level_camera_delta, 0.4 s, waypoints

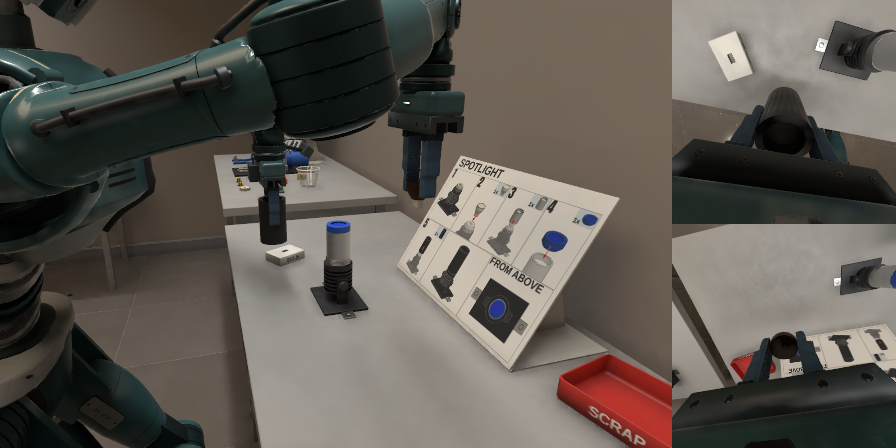R 111 127 572, 0 100 0, -33 0 94, 34. L -137 265 899, 0 100 0, 28 0 -96, 56. Base. Camera 419, 0 30 95, 100 0 0

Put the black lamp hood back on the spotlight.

R500500500500500500494 L517420489500500500490
